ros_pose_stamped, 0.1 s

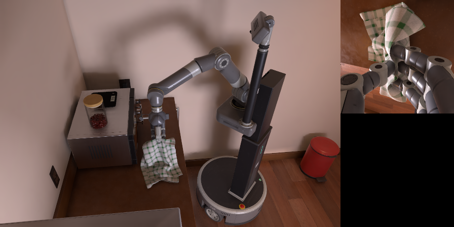R 258 620 1109, -20 20 -96, 68 -68 -29, 1, tips 0 -15 175, 30 -1 176, 0 9 179, -30 -1 175. Camera -479 1373 2166, 50 -58 -64, -77 -64 -1
pose: {position: {x: 0.2576, y: 0.6202, z: 1.1085}, orientation: {x: -0.914, y: -0.379, z: 0.055, w: 0.134}}
gripper: {position: 0.0006}
thumb: {thumb_x: 0.0000, thumb_y: -0.0150, thumb_z: 0.1747}
index: {index_x: 0.0303, index_y: -0.0010, index_z: 0.1757}
middle: {middle_x: 0.0000, middle_y: 0.0089, middle_z: 0.1790}
ring: {ring_x: -0.0303, ring_y: -0.0005, ring_z: 0.1755}

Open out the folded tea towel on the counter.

pose: {position: {x: 0.2703, y: 0.6087, z: 1.1022}, orientation: {x: -0.916, y: -0.380, z: 0.049, w: 0.122}}
gripper: {position: 0.0000}
thumb: {thumb_x: 0.0000, thumb_y: -0.0066, thumb_z: 0.1712}
index: {index_x: 0.0303, index_y: -0.0016, index_z: 0.1755}
middle: {middle_x: 0.0000, middle_y: -0.0012, middle_z: 0.1749}
ring: {ring_x: -0.0303, ring_y: -0.0012, ring_z: 0.1752}
